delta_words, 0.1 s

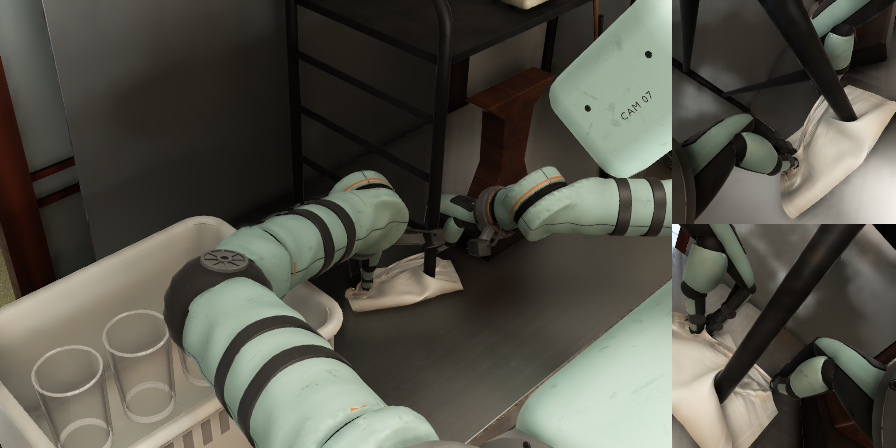R 121 740 959, -31 94 13, -54 -29 79, 0, tips 14 36 104, 15 44 106, 5 38 54. L 32 739 892, 5 100 1, 20 0 -98, 0, tips 13 -33 105, 19 -43 106, 3 -41 106. Camera 1604, 0 59 81, 100 1 0

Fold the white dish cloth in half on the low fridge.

R right 3 down 1 tipright 1t499505498i501491497m500500500 L down 3 tipaway 0t501489496i498509497m500504498
